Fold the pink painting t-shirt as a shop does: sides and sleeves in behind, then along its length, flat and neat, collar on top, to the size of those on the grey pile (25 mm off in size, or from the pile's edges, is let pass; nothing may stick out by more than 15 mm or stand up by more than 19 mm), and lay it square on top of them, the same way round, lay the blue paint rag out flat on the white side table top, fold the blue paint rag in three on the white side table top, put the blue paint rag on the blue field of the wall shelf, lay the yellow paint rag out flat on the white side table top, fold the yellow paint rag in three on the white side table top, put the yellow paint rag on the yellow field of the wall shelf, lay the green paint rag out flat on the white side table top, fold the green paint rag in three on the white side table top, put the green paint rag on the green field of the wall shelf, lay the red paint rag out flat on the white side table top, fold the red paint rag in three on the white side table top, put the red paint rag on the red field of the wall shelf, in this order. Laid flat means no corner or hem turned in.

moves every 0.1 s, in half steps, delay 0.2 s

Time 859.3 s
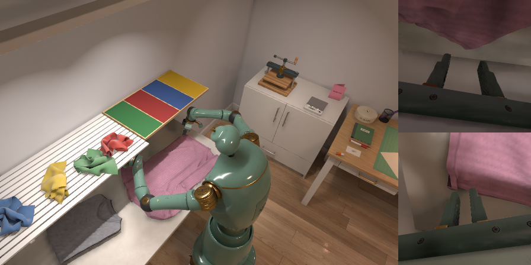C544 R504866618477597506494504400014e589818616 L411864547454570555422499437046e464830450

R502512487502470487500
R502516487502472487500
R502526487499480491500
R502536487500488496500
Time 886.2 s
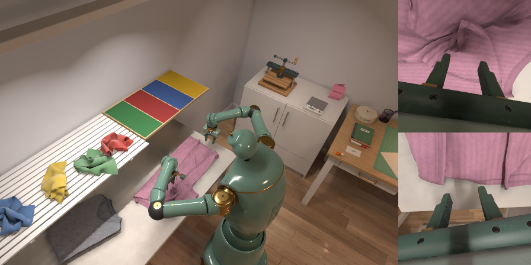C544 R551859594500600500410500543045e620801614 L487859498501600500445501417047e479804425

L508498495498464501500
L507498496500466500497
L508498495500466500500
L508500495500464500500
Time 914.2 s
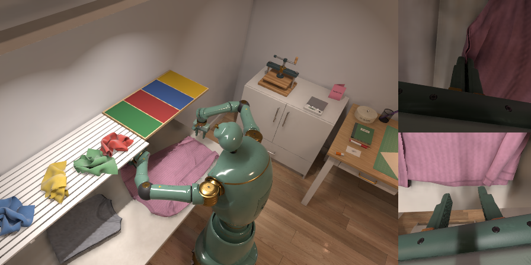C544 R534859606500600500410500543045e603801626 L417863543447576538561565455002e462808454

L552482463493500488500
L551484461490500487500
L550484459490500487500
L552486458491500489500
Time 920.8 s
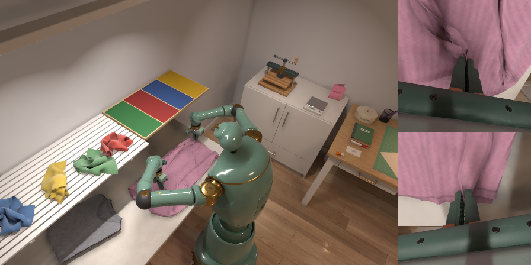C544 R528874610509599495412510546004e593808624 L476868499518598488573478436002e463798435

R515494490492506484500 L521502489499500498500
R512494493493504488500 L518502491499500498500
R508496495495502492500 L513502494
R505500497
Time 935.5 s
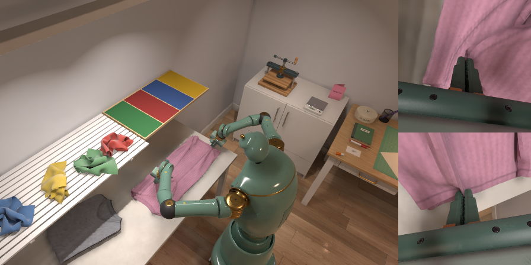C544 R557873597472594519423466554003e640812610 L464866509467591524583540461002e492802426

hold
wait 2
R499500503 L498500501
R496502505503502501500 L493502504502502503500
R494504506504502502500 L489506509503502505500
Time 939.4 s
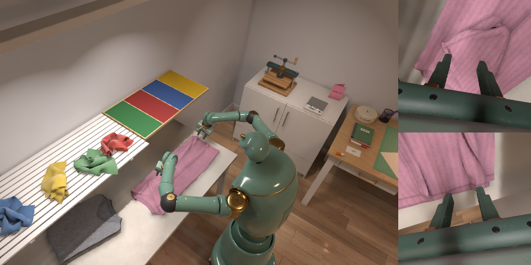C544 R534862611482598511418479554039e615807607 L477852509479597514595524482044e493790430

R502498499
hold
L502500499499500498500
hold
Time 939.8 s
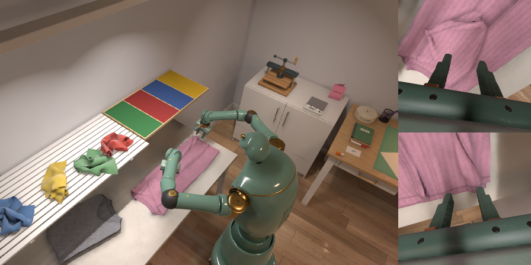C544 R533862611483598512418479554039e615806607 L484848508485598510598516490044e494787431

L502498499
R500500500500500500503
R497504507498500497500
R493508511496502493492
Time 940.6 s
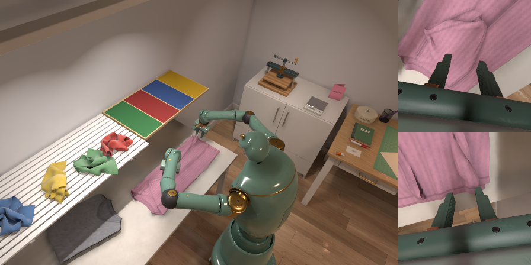C544 R531865614490599507418488556031e606807603 L484848508486598510598515490044e494787431

R489528512494502490500
R492530510
R496528505
R498520501501500502490
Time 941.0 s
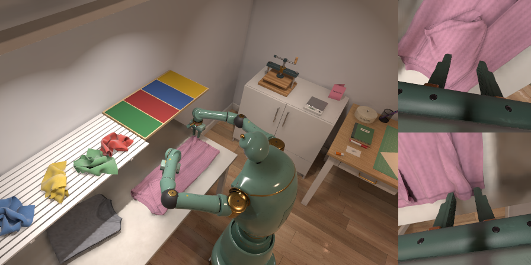C544 R527870617500600499418500558031e597809597 L484848508486598510598515490044e493787431

R501510497
R504502495500500500486
R507500496
R506500499500500500494
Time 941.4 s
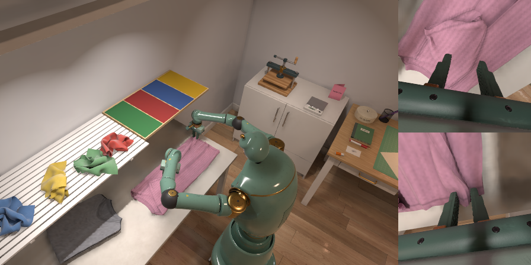C544 R527875618500600500418500558012e596812596 L484848508486598510598515490044e493787431

R505498497500500500494
R505498497
R505496497
R504496495
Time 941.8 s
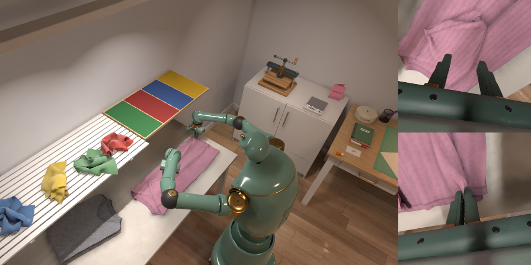C544 R528875617500600499418500558004e597812597 L484848508486598510598515490044e493787431

R507492496
R508490495
R510490494
R511490491
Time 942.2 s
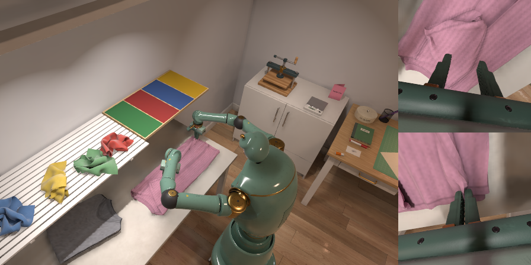C544 R529874616500600500418500558004e598812598 L484848508486598510598515490044e493787431

R512488493
R512488493
R507492493500500500500
hold
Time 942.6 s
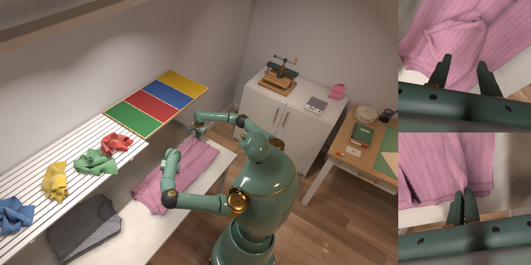C544 R531872615500600500418500558004e602810600 L484848508486598510598515490044e493787431

hold
R502502499497500495500
R505504497493500488500
R511508495488500481500
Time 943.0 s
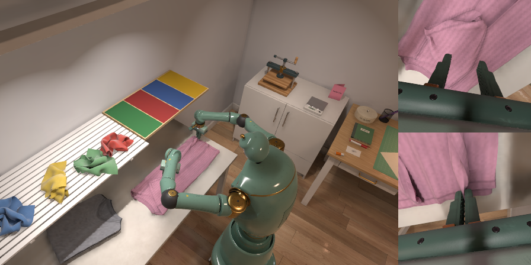C544 R532871614500600499418501558004e602810600 L484848508486598510598515490044e493787431

R515510493483500477500
R515510490482500476500
R514508492484500475500
R511506495487500480500
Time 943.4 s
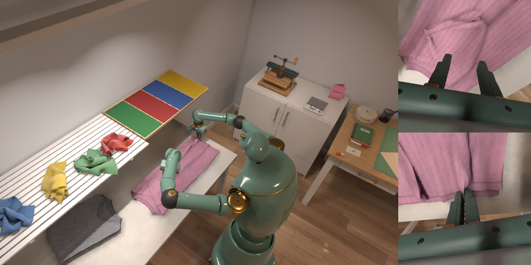C544 R534873613513599491419516557004e595811596 L484848508486598510598515490044e493787431

R510504494492500486500
R508500495496500493500
hold
hold
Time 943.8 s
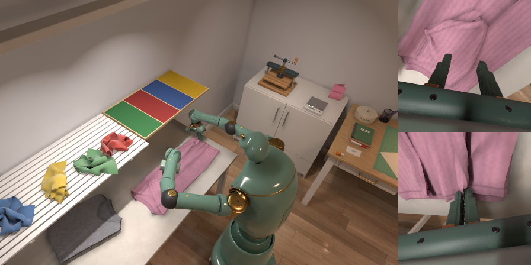C544 R536875612527594480423534555004e579812580 L484848508486598510598515490044e493787431

R500500500
hold
hold
hold
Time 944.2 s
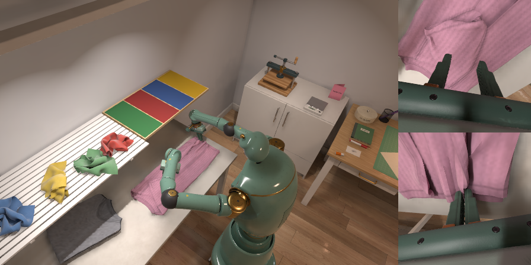C544 R537875612528594480423534555004e579812580 L484848508486598510598515490044e493787431

R493502504506500506500
R488502507511500514500
R489502509513500520500
R489502509514500522500
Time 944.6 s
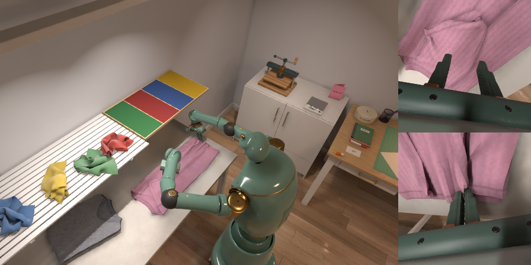C544 R536875612526595482423532555004e581812583 L484848508486598510598515490044e493787431

R490502504512500519514
R499500498
R508496495499500503513
R513492490498500501500
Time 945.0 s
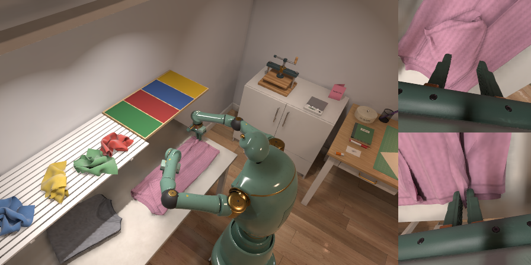C544 R533876614512599492419514557018e595812596 L484848508486598510598515490044e493787431

R511478491
R506458494
R505450497502494503513
R506458494509486511500
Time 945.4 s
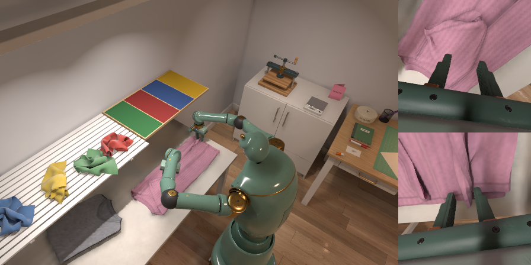C544 R535872612511599492419514557031e599810598 L484848508486598510598515490044e493787431

R507466493512480516500
R506468494513476518500
R503468493513476518500
R504470491513478518500e542488519
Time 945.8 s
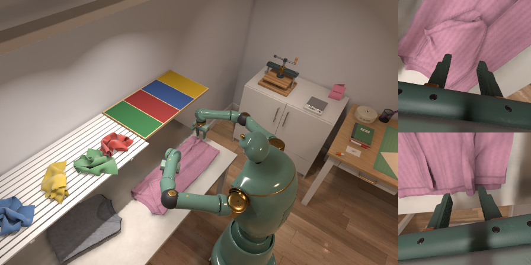C544 R536865611505600498414505550044e605807602 L484848508486598510598515490044e493787431

R504470491513478518500
R504470491513476518500
R501474494508482514500
R501488497504492507500
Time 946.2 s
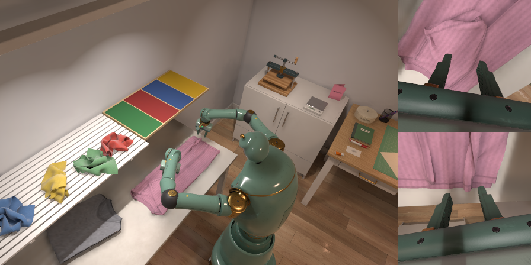C544 R537857609488599510406486531044e616805607 L484848508486598510598515490044e493787431

hold
hold
hold
B499498501
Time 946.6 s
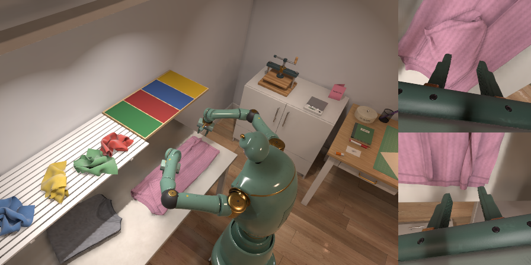C544 R537855609483598512405480525044e618805608 L484848508486598510598515490044e493787431

B498494505
B497488509
R503498501 B495480514
B493473519
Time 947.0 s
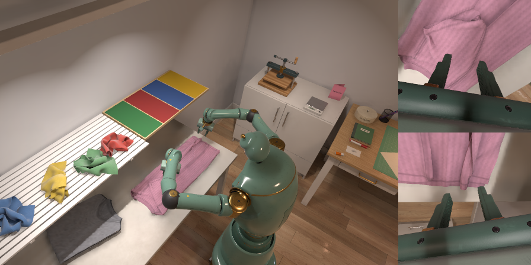C544 R537855609483598512405480524044e618805608 L485848507486598510598515491044e495787431

L503498501 B492468524
B491463528
B490457532
B489453533
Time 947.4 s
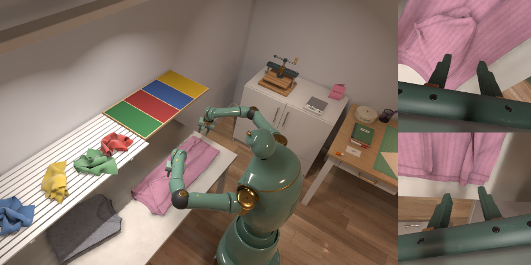C544 R538855612482598511403481517044e619805618 L493848507485599509599515498044e510787431

B488448537
B487446539
B487444541
B487443541
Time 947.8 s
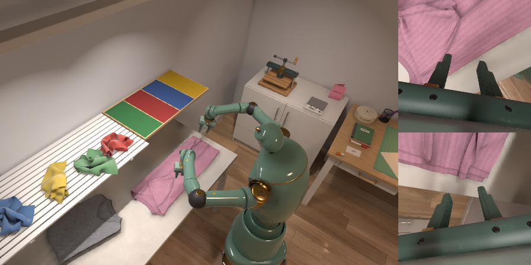C544 R539855617481598509402480506044e619805631 L507848507484598507598515509044e532787433

B487442542
B487442542
B487444540
B488448538
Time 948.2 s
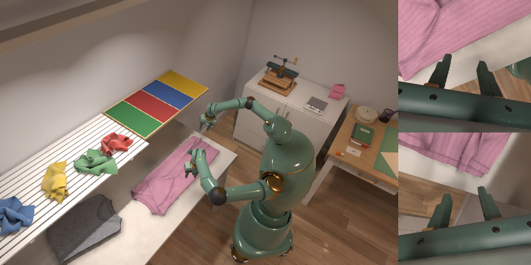C544 R540855621480598506402480495044e618805643 L520848509483598505597515520044e549787437

B488449538
B489454533
B490458530
B491462527
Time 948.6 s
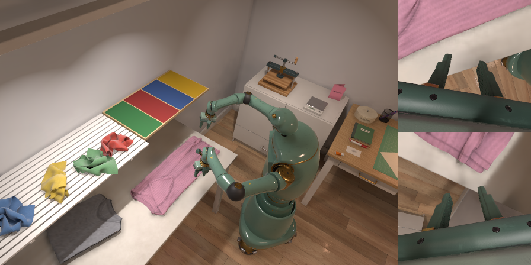C544 R540855626480598504403480484044e615805657 L533848512483598503594515531044e572787445

B492469523
B494475519
B495481514
B497488508
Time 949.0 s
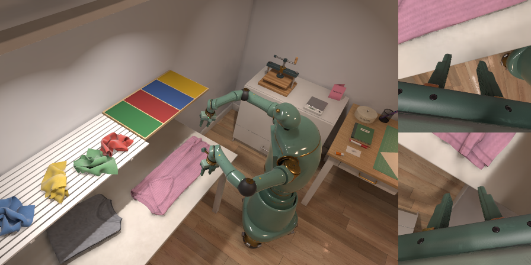C544 R540855629479598502405480476044e611805668 L543848515483598501591515539044e589787453

hold
hold
hold
hold
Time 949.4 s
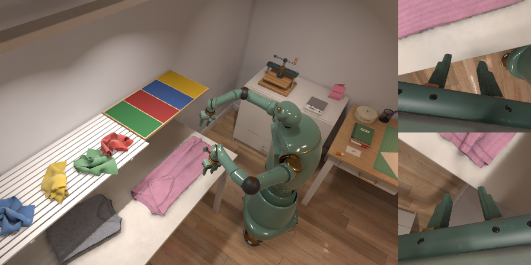C544 R540855630479598502405480474044e611805670 L544848516483598501590515540044e591787454

hold
R499500498501496502500 L505502516501498502500
R497502495504492502505 L509504534502494503505
R493504493505488504500 L515506554503490505500
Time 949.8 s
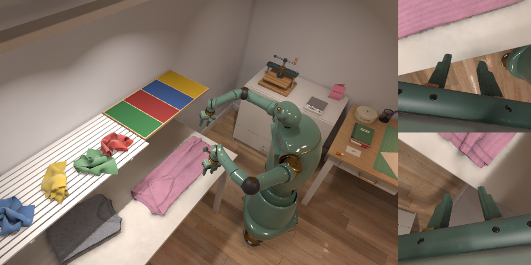C544 R540855630479598502405480474044e611805670 L544848517483598501590515540044e591787454

R489506490506484506500 L520508570506488506500
R488506489508482505500 L523510578507488507500
R488506489508482505500 L523510578507488507500
R490506487506482506500 L524512580507486507500
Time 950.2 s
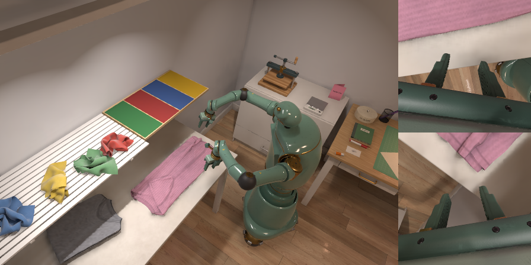C544 R537856628476597504409479464049e610806669 L548850529479598503586517548049e587786461

R489506490506482506500 L522514576507486507500
R488506489507482507500 L520514574508486509500
R487506487507482507505 L519514573508486509505
R487504487508482505500 L522512573507488507500
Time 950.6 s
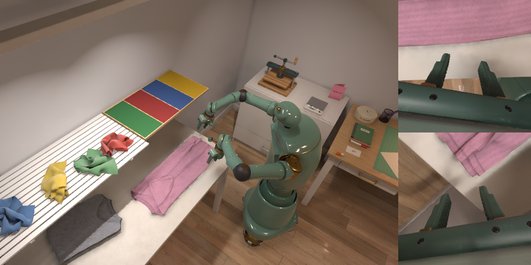C544 R535858626472596505416478450049e608808667 L552853546473596505580520557049e582785473

R488504491508482505500 L523510575507488507500
R489506490506482506500 L524512577507488507500
R488506489507482507500 L523512578507488507500
R488506489507482507500 L524510577507486507500
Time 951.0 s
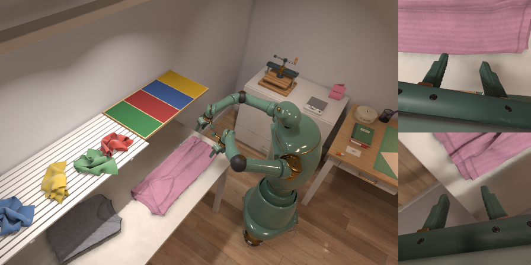C544 R531859623467594506425478438054e607809665 L557856563466594507572521566054e580785488

R488506489508482505500 L524510577507486507500
R488504489508482505500 L524510577507488507500
R488504489506482506504 L521510572507488507504
R491504489505486504500 L517508558507490507500
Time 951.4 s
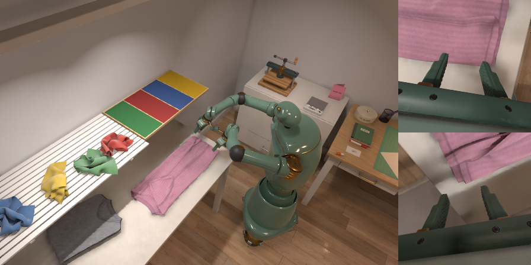C544 R529861621462592506435479427054e606811663 L562859580461592507563521574054e580786506

R496502493503490505500 L511504540505494504497
R498500497502494503497 L505500520502498503500
hold
L502500499500500500500
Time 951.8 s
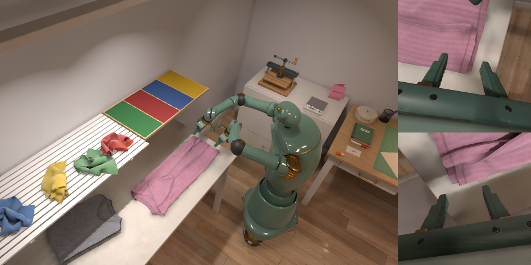C544 R527862619459591505444479420055e606813662 L565861592456590507557521579055e583788520

R502498499
R502498499
hold
L502498499
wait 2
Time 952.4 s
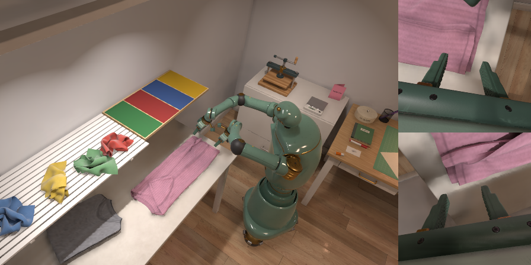C544 R527862619459591505444479420055e605813662 L565861591456590507557521579055e583788520

R504516502 L500516507
R507534503 L500534514
R506542506 L500544514
R506540506 L499542510
R505540504 L500540507
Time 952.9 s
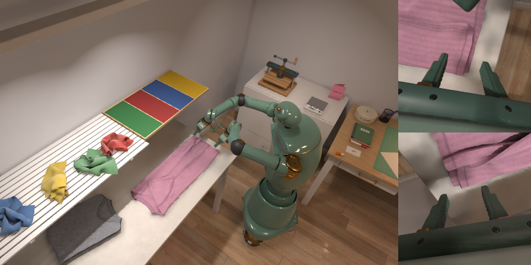C544 R527865619459591505444479420055e606815662 L565865593456590507557521579055e583791522

R504538502500500500492 L499538503502502499492
R501526497 L499524498
R497510492500500500490 L496508493501500502490
R496500490 L496502490
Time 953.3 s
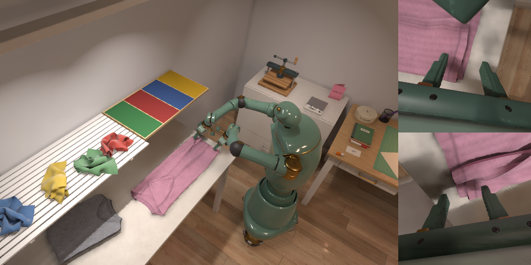C544 R528875620459591505444479420047e607820662 L564875595457590508558521579047e583798524

R495500492500500500491 L496500490500500500491
R495500492 L495502492
R494502490500500500490 L494502490500500500491
R494500490 L494502490
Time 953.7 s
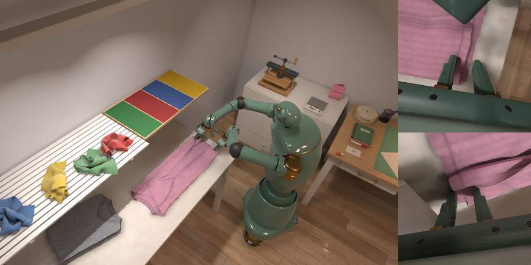C544 R527876619459591505444479420028e606820661 L563876593457590508558521579028e582798523

R495500492500500500491 L495502492500500500491
R496500493500502500491 L495502492500500500491
R496500493500500500495 L495500492500500500495
R497500495 L497500495500500500495
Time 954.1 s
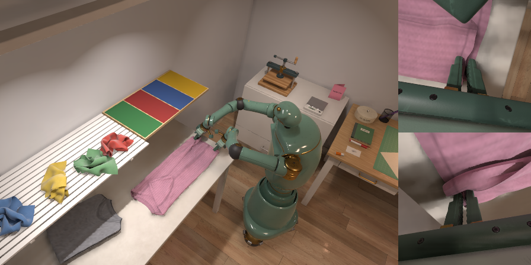C544 R525877617459591506443479420008e605821658 L562876591457590508558521579009e581799520

hold
hold
R499492498 L499492498
R497482495501502502500 L498484497
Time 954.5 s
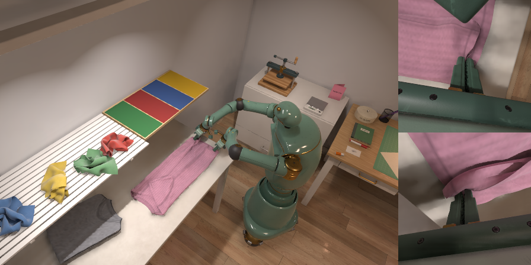C544 R525877616459591505443480420003e604821657 L561876590457590508558521579002e581799520

R494470494502502503500 L497472495
R493462493503500505500 L499460494501500502500
R493458493503500505500 L496456493
R496460493502502503500 L495462492
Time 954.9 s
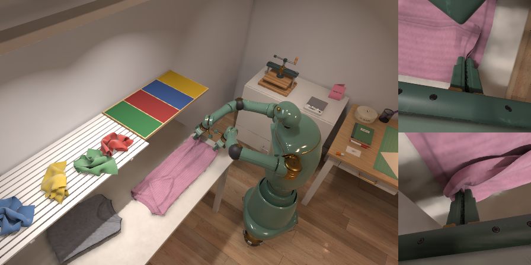C544 R524873615458591507443479420003e603819657 L560873590457590508558521579002e581796518

R497468495 L496468493
R500478496501500502500 L500476496501500502500
R501488497 L501486497
L500496500498500501500
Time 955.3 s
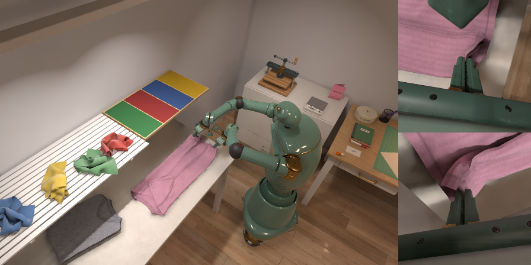C544 R522865614456589508443479420003e602815656 L559864588456589509558521579002e581790515

L500500500
hold
hold
hold
